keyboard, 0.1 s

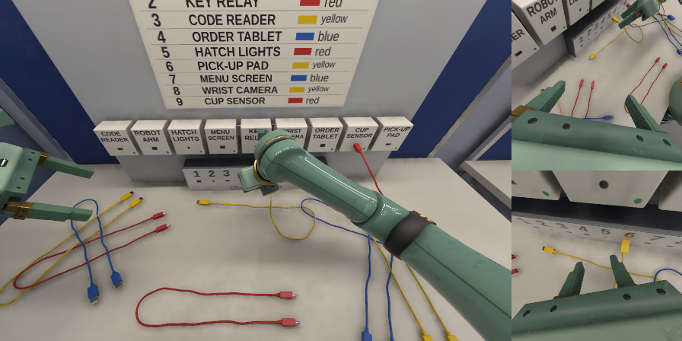R 0 397 353, -20 87 46, 92 0 40, 48. L -334 287 237, 55 77 32, 50 0 -87, 110. Base. Head -3 44. Camera 502, 0 70 72, 100 0 0

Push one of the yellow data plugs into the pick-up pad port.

R> a7 r1 s4 q4 z5
